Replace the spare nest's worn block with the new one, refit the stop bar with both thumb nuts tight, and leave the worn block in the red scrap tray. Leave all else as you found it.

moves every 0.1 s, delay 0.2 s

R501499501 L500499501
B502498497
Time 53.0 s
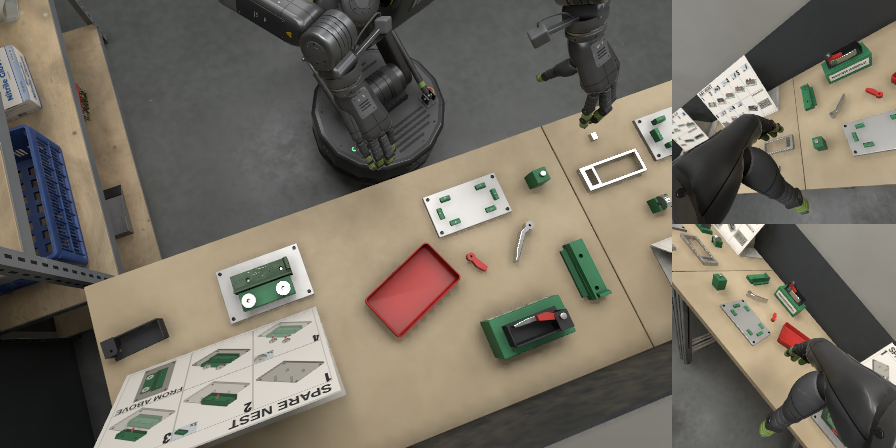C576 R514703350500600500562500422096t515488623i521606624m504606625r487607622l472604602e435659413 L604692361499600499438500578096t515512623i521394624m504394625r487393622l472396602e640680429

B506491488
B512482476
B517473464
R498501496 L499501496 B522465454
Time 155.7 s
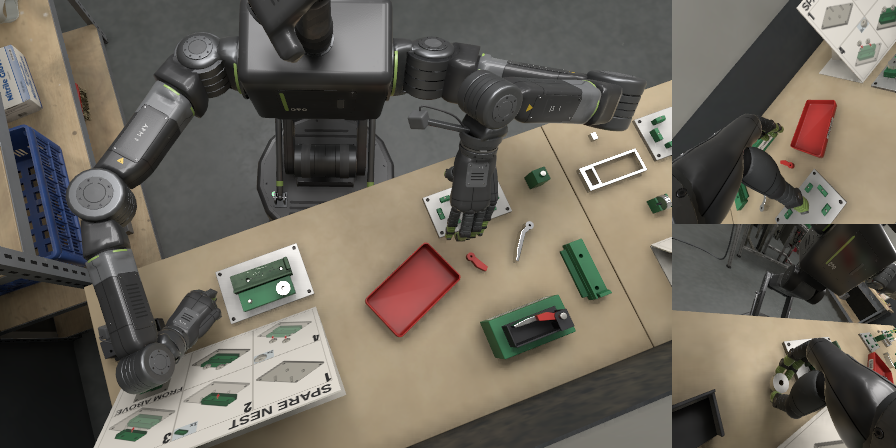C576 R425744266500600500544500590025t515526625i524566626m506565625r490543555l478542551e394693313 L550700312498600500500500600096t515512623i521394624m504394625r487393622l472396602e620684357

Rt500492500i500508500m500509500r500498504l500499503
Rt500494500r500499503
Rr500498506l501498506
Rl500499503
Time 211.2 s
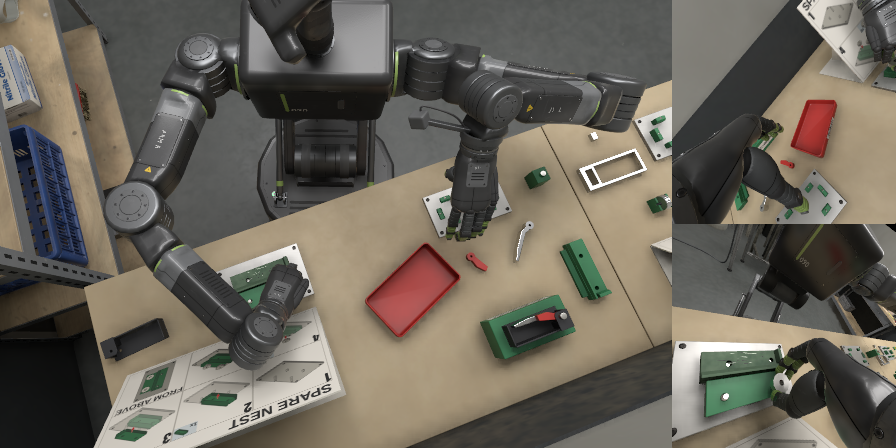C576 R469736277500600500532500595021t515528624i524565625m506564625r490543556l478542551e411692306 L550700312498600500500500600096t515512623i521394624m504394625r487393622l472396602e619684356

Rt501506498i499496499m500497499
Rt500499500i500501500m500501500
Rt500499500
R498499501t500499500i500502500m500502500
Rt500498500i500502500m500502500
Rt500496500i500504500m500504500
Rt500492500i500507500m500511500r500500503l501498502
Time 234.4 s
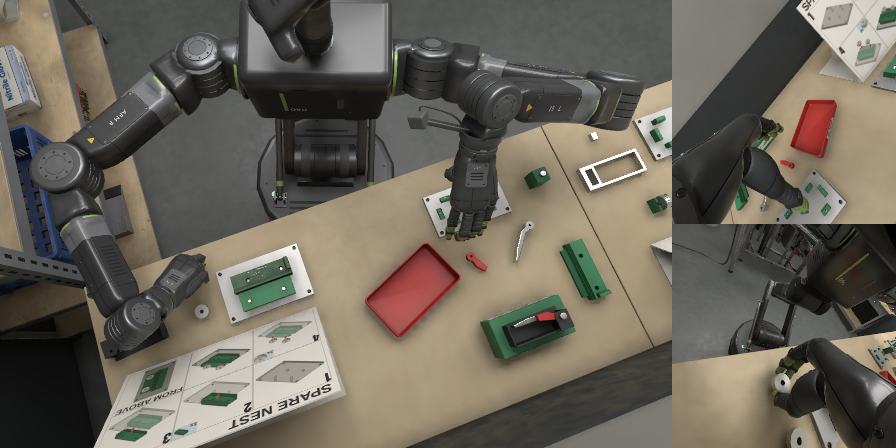C576 R418743284500600500543500590021t514529624i524564625m506565625r490543556l478542551e375696326 L550700312498600500500500600096t515512623i521394624m504394625r487393622l472396602e620684357

hold
R500501501
R500503500t501516495i499494498m500489495
R500504500
R500503501
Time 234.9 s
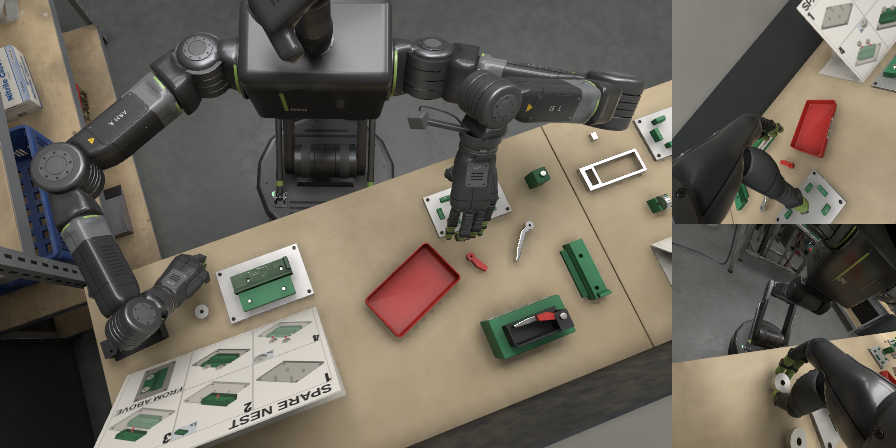C576 R418744284500600500543500590021t514529624i524564625m506565625r490543556l478542551e375696326 L550700312498600500500500600096t515512623i521394624m504394625r487393622l472396602e620684357

R500502501
hold
Rt502517495i499495499m500491497
hold
hold
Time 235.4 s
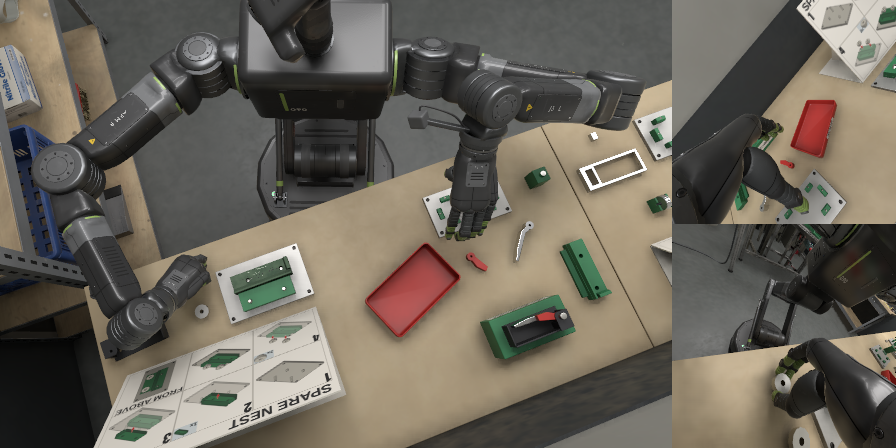C576 R418745284500600500543500590022t514528624i524564625m506565625r490543556l478542551e375697326 L550700312498600500500500600096t515512623i521394624m504394625r487393622l472396602e620684357

Rt501508498i500497499m500495498
Rt500499500i500499500m500499500
Ri500501500m500501500
Rt500499500i500502500m500501500
Rt500498500i500502500m500502500
Rt500498500i500503500m500503500
Rt500492500i500508500m500509500r500498504l500498502
Rt501493500i500508500m500507500r500499503l500499503
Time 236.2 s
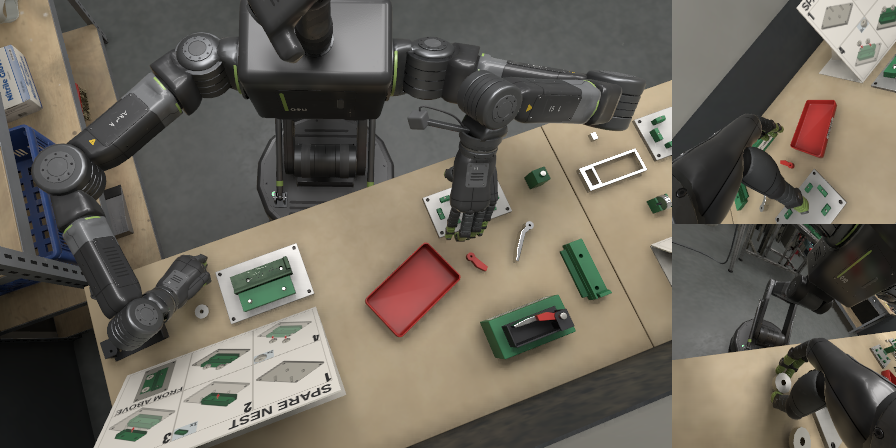C576 R418746284500600500543500590026t514525624i524566625m506567625r490543556l478542551e375697326 L550700312498600500500500600096t515512623i521394624m504394625r487393622l472396602e619684357

Rr500498507l501498506
Ri500503500r500499505
Rr500500504l500500503
Rr500500502l500500502
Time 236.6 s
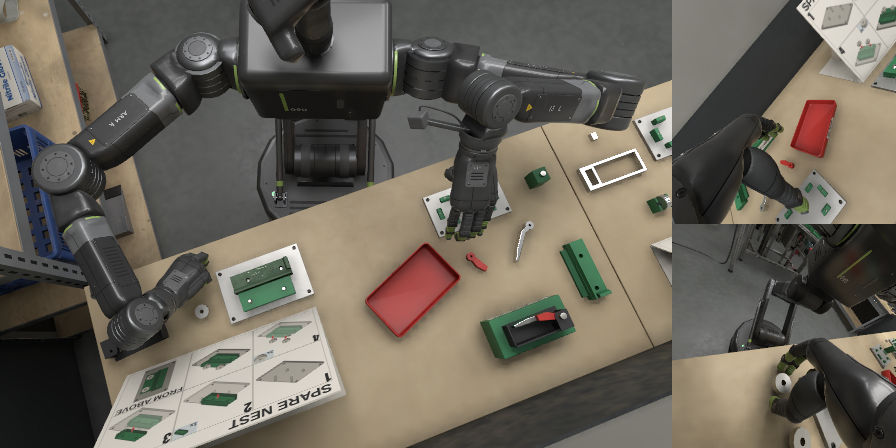C576 R418745284500600500543500590041t515518624i524574625m506575625r490541562l479540556e375697326 L550700312498600500500500600096t515512623i521394624m504394625r487393622l472396602e620684357

Rr500500502
hold
Rl500500501
Rr500499501
hold
R500498501
R500493501
R500486501
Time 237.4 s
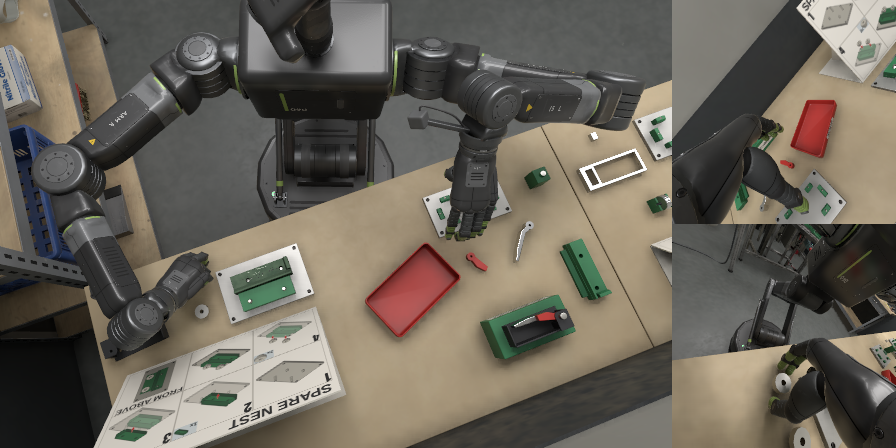C576 R418745284500600500543500590042t515518624i524575625m506575625r490540566l479539559e375697326 L550700312498600500500500600096t515512623i521394624m504394625r487393622l472396602e620684357

R500477502
R501472502500501500500e501487501
R507470500500504500500
R514473498500508500500
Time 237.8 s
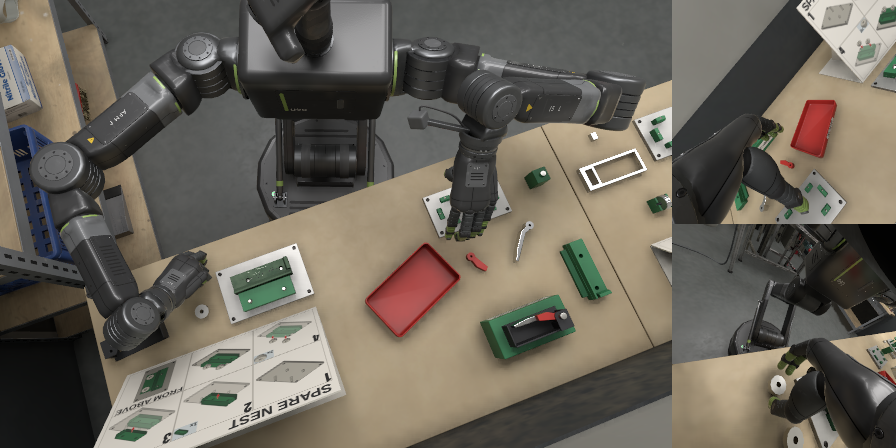C576 R418740284500600500543500590042t515518624i524575625m506575625r490540566l479539559e375695326 L550700312498600500500500600096t515512623i521394624m504394625r487393622l472396602e620684357

R521482495500513500500
R526490494500516500500
R530494494500517500500e507495495
R532494494500517500500
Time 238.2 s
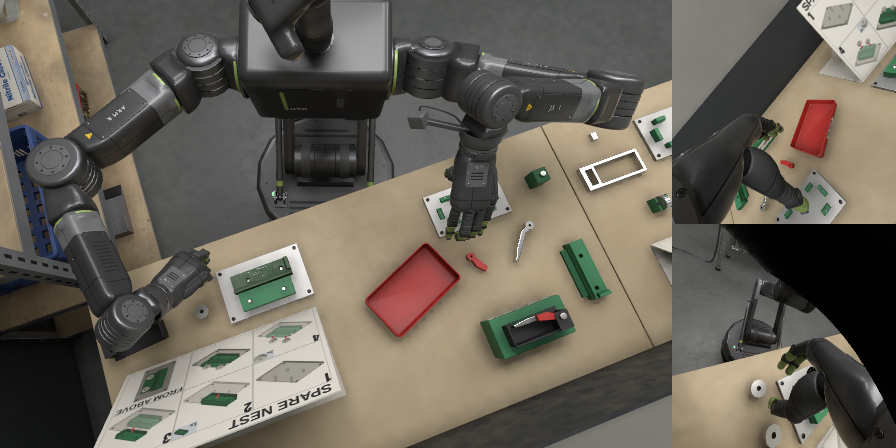C576 R423730283500600500553500585042t515518624i524575625m506575625r490540566l479539559e377691325 L550700312498600500500500600096t515512623i521394624m504394625r487393622l472396602e620684357

R531493494499518500500
R531493494499518499500
R530493494500518499500
R529493494500517500500e507493496
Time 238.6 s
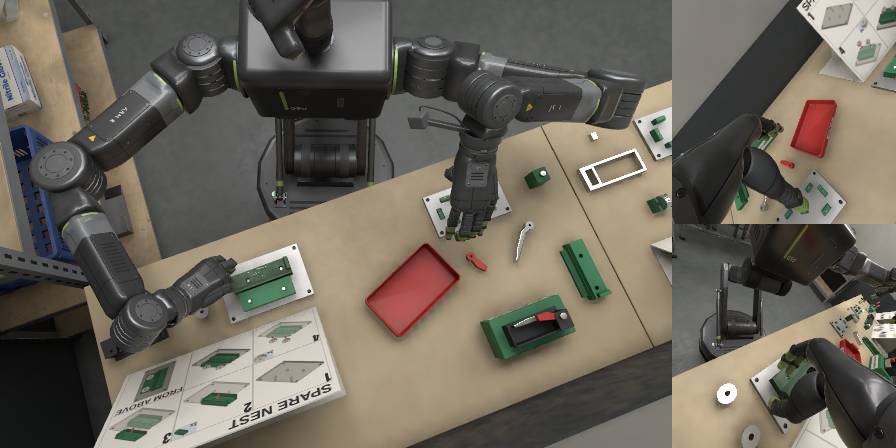C576 R436728280499600501572500570042t515518624i524575625m506575625r490540566l479539559e380689323 L550700312498600500500500600096t515512623i521394624m504394625r487393622l472396602e620684357

R526493494500515500500
R521494495499513499500
R516496497499510499500
R512497499499507500500
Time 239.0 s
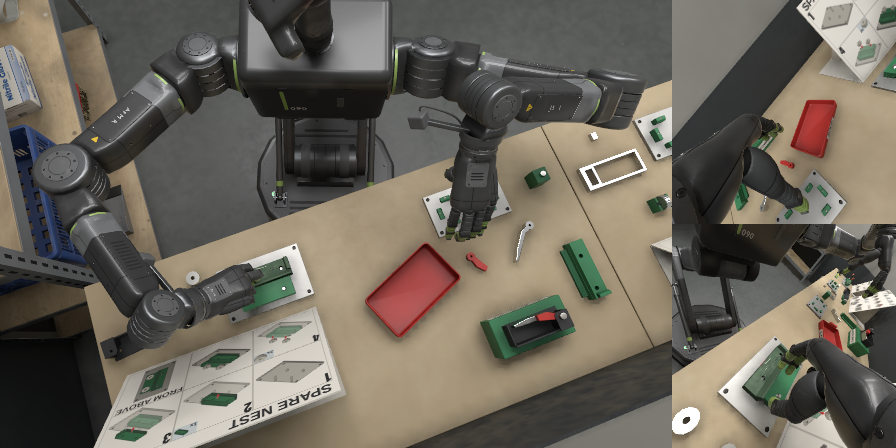C576 R449725277499600501587500549042t515518624i524575625m506575625r490540566l479539559e383687321 L550700312498600500500500600096t515512623i521394624m504394625r487393622l472396602e620684357

hold
R502499501
hold
R499499501
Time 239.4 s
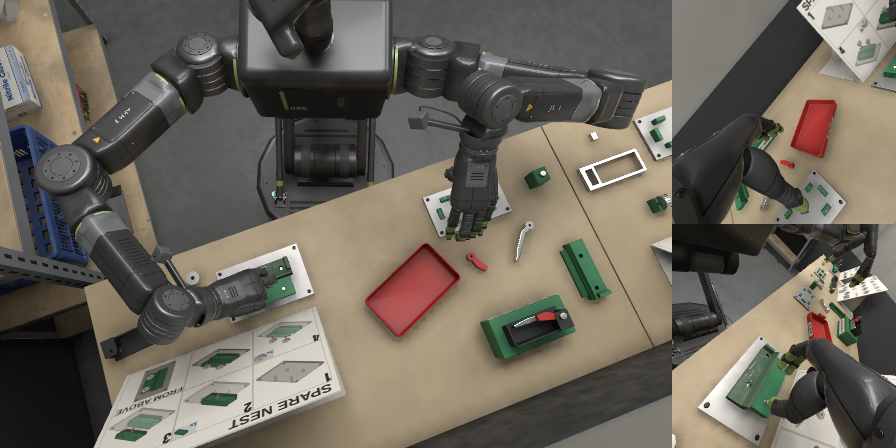C576 R453725276499600500591501541042t515518624i524575625m506575625r490540566l479539559e384686320 L550700312498600500500500600096t515512623i521394624m504394625r487393622l472396602e620684357

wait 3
R499499501
hold
hold
R499499501t500499500i500503500m500501500
Rt500486501i500517499m500510500r500500505l500499501
Rt498467497i499537492m500529496r498510529l500500517
Rt499456488i497543486m499539491r497548547l497519540
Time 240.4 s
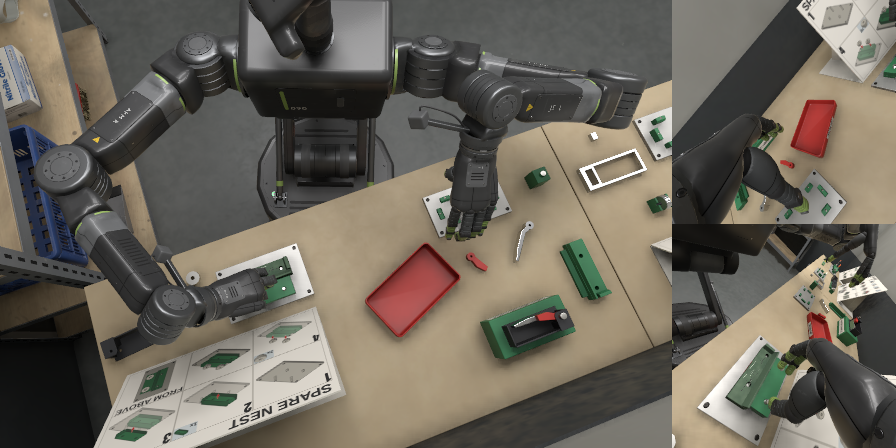C576 R453725276500600500591500542043t515518624i524576625m506575625r490540566l479539559e384686320 L550700312498600500500500600096t515512623i521394624m504394625r487393622l472396602e620684357

Rt499462482i497535483m498540485r497576535l492562538
Rm498525489r499571509l490582505
Rt501491491m499515491r501544490l491561483
Rm500506496r501519491l499524484
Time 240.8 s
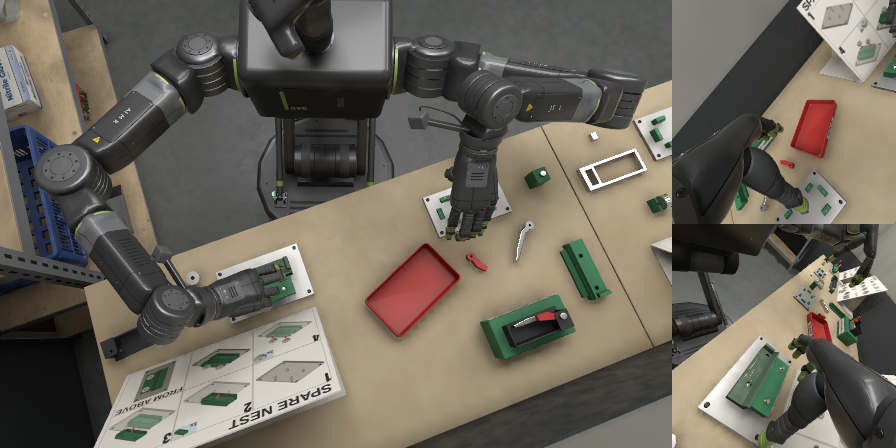C576 R453725276500600500591500542096t514473615i522622612m505616617r486584616l475562602e384686320 L550700312498600500500500600096t515512623i521394624m504394625r487393622l472396602e620684357

Rr501509495l502506494
R503504500500502500500t500504505i500495505m500495505r500498503l503500501
R509513499500504500500m500495505r500496504
R515520498500506500500m500495505r500495504l501498503e504505495
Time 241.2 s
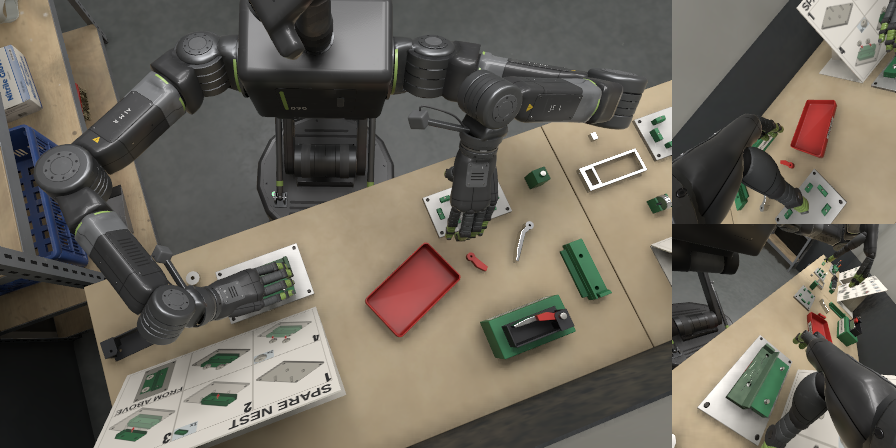C576 R453725276500600500591500542096t515464606i521629607m504630608r488629605l469622587e384686320 L550700312498600500500500600096t515512623i521394624m504394625r487393622l472396602e620684357

R517522498500506500500t500504503i500496504m500496503r500496503l501497503
R513517499500505500500
R506507500t500501500i500498501
R501502502t500505502i500496501m500497501
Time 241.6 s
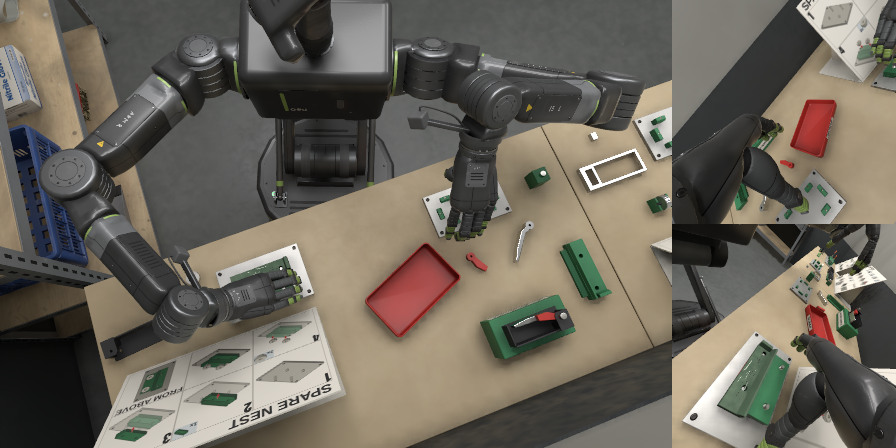C576 R459733275499600501594500534096t515470612i521623613m504623615r488623611l471618591e386689318 L550700312498600500500500600096t515512623i521394624m504394625r487393622l472396602e619684356

Rt500501500i500499500m500499500
Rt500502501i500498501m500498500
R499500500t500505503i500495503m500498501
R498507501t500509505i500493503m500496501
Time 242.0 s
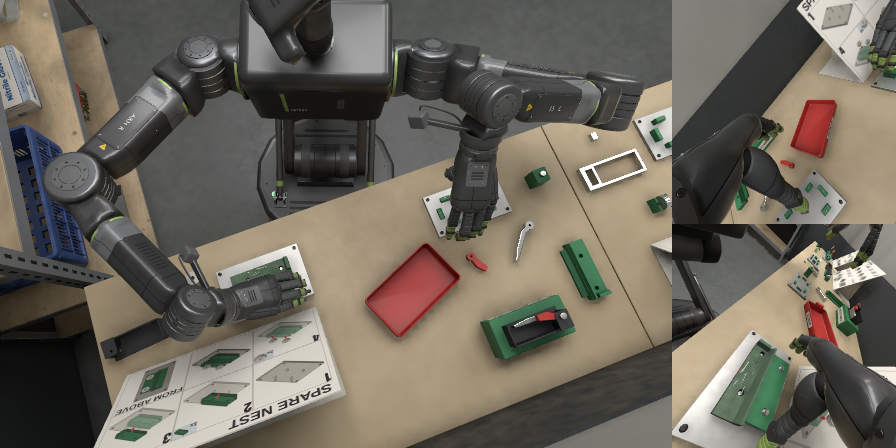C576 R460734276499600500594500533096t515473614i521620614m504621616r488622611l472617593e386689318 L550700313498600500500500600096t515512623i521394624m504394625r487393622l472396602e619684357

R498515502t500508504m500497501
R498520501t500494497i500506497m500503499
R498519500
R499512500
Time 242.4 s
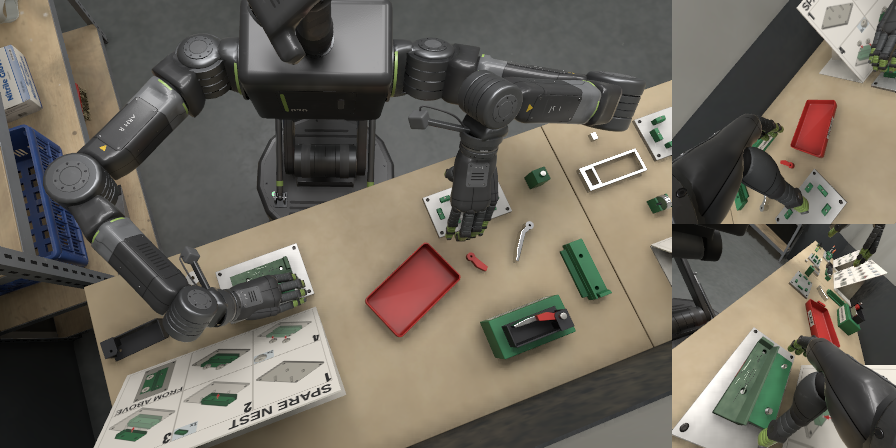C576 R460737276499600500594500533096t515480618i521614617m504618616r488622611l472617593e385691318 L550700312498600500500500600096t515512623i521394624m504394625r487393622l472396602e619684357

hold
hold
hold
Rt500505503i500495504m500495504r500495504l500494505
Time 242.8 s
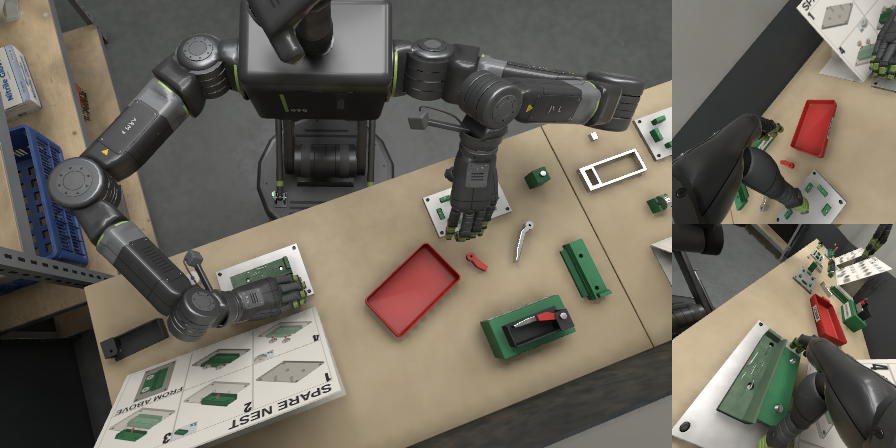C576 R459743275499600500594500533096t515472614i521621614m504622615r488622611l472617592e385694318 L550700312498600500500500600096t515512623i521394624m504394625r487393622l472396602e619684357

Rt500511507i500490508m500489508r500489508l500489509
Rt500511507i500488508m500488508r500488508l500489508
Ri500486507m500487506r500487506l500493505
Rt500501500i500495502m500497501r500494503
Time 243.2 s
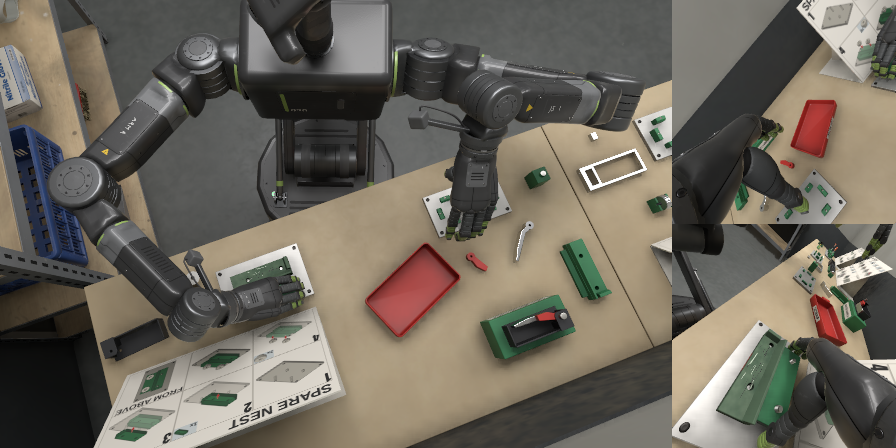C576 R459743275500600500594500533096t515480619i521614620m504612622r488613619l472606601e385694318 L550700312498600500500500600096t515512623i521394624m504394625r487393622l472396602e619684357

Rt501520506i500490504m500498500r500495501l500499501
Rt501534508i500484505m500495500
R498500501t501545506i499477506m500490501
Rt501542505i499476506e501497501
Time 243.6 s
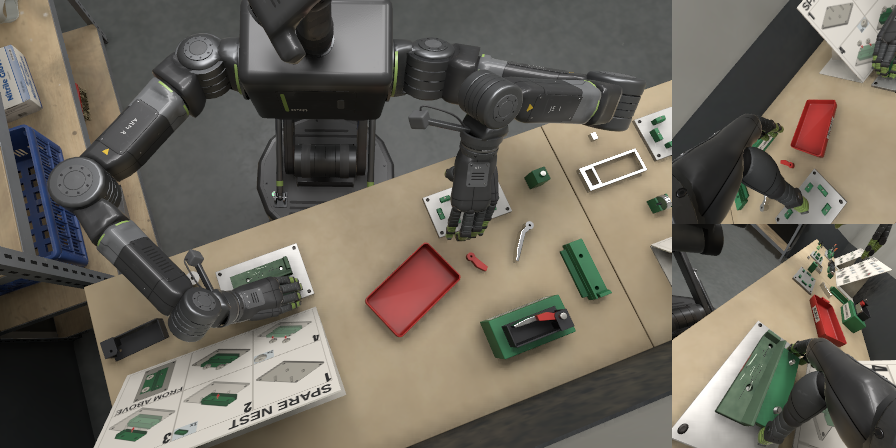C576 R459743275500600500594500533096t515482620i521612621m504611623r488605621l472603603e385694318 L550700312498600500500500600096t515512623i521394624m504394625r487393622l472396602e619684357

Rt502541505m500488501
Ri499475507
hold
hold
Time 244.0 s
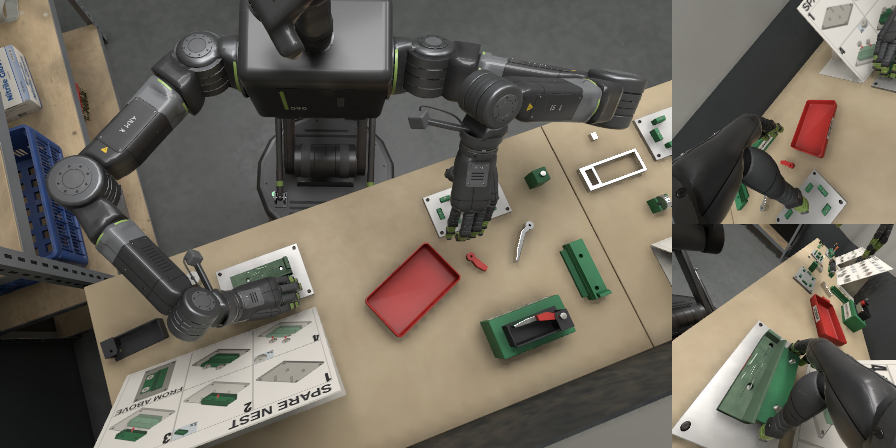C576 R459742275499600500594501533096t514485622i521613621m504612623r488604621l472602603e385692318 L550700312498600500500500600096t515512623i521394624m504394625r487393622l472396602e620683357

Rt502530506i499481506m500490502
Rt500510503i500494503m500497501
R500502501t499500500i500500499m500501500
R499502501t500500499i500501499m500501499r500502500l500501499
Rt500500499i500501499m500502498r500503500l500502499
Rt500500499i500502498m500503498r500503500l500503498
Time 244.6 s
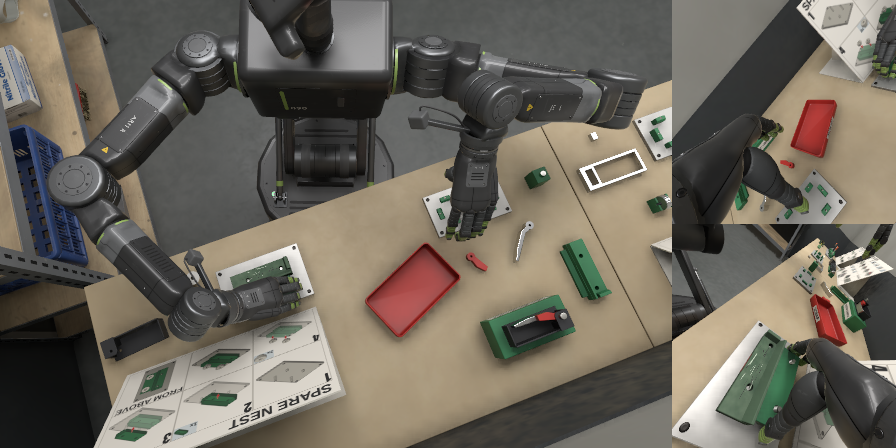C576 R459742275499600500594501533096t514481620i521615620m504612623r488604621l472602603e385693318 L550700312498600500500500600096t515512623i521394624m504394625r487393622l472396602e620684357

Rt500498498i500503497r500503499l500504497
Rt500498499i500503497m500501500
Ri500503496m500499500l499503498
hold
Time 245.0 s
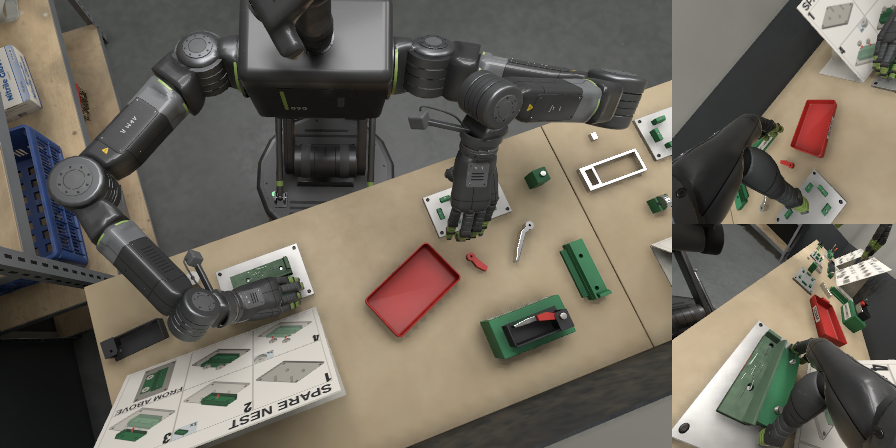C576 R459743275500600501594500533096t514480618i521616619m504615621r488609621l473603603e385693318 L550700312498600500500500600096t515512623i521394624m504394625r487393622l472396602e620684357

Rr500502499l499506496
R500499501i500498501r500506497l500507496
Rt501501500i500496503r500505497
R500500501i500496503l499504497
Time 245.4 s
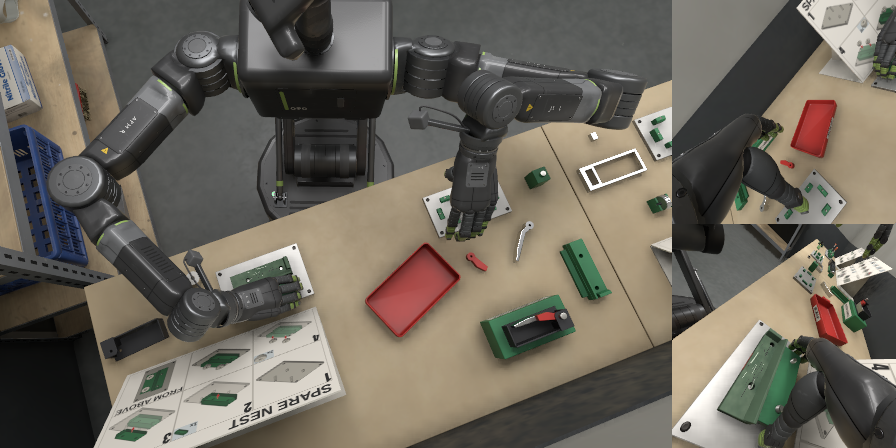C576 R459743275499600500594500533096t514479619i521618616m504614621r488610620l473605602e385693318 L550700312498600500500500600096t515512623i521394624m504394625r487393622l472396602e620684357

R499500501l499503498
R499500501
R500500501
R500500501i500498501
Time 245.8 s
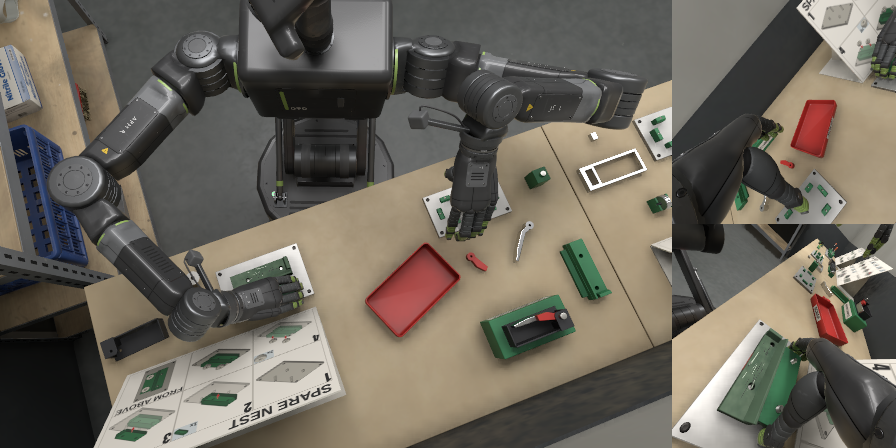C576 R459744275499600500594500533096t515480619i521614619m504614621r488614617l472611598e385693318 L550700312498600500500500600096t515512623i521394624m504394625r487393622l472396602e620684357

hold
hold
Rt500505503i501500500m500495503r500495503l500491506
Rt500510505m500490504r500490504
Rt500511503i500494502m500498500r500496503l500497502
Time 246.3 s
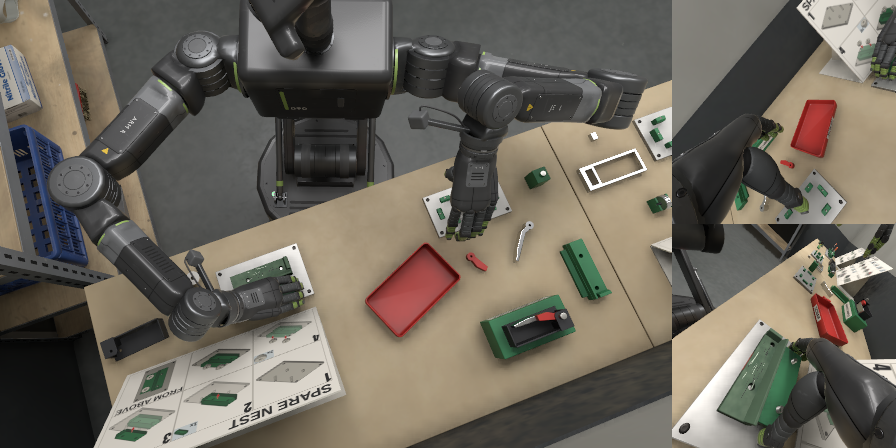C576 R459744275499600500594500533096t515481619i521614620m504613622r488613618l472609599e385693318 L550700312498600500500500600096t515512623i521394624m504394625r487393622l472396602e620684357

Rt500524505i499486505m500496500
Rt501535504i499480505m500492500
Rt501531504m500490501
Rt501531504i499478506m500487502r500498501l500499501
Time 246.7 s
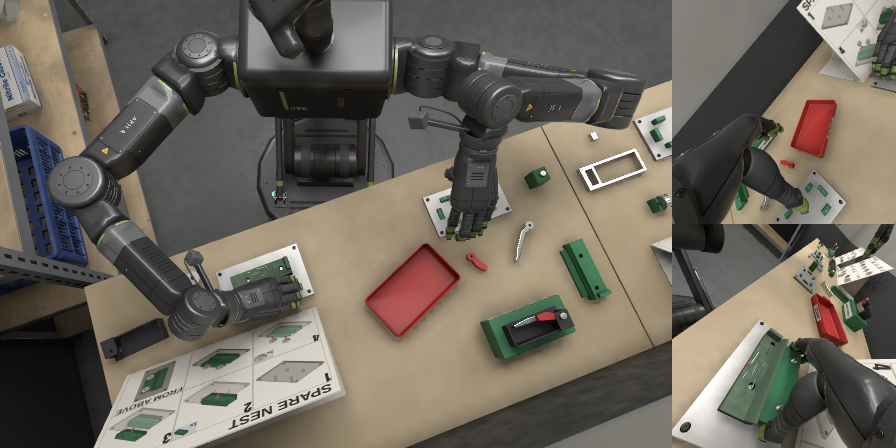C576 R459744275499600500594500533096t515486621i521613620m504613622r488609621l471606601e385693318 L550700312498600500500500600096t515512623i521394624m504394625r487393622l472396602e620684357

hold
R500498501
R500497501
R500496501
R500494501t500529503i499476507
